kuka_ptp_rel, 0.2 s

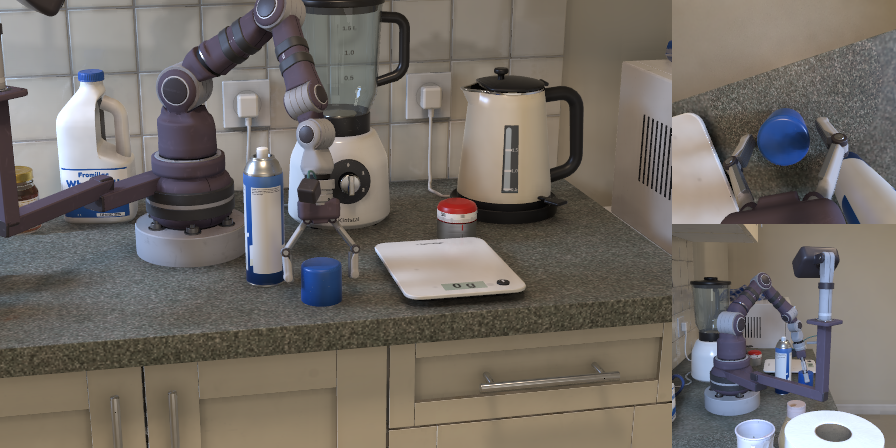R joints -19 48 -34 109 -15 17 50, 284 -58 36, 16 -18 -97, -73 -68 0, 75. Camera 1094 -1198 571, -54 78 -31, 82 57 -1

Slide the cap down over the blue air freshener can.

PTP_REL {A1 0.40, A2 1.76, A3 0.74, A4 -0.36, A5 0.11, A6 -1.45, A7 0.46}
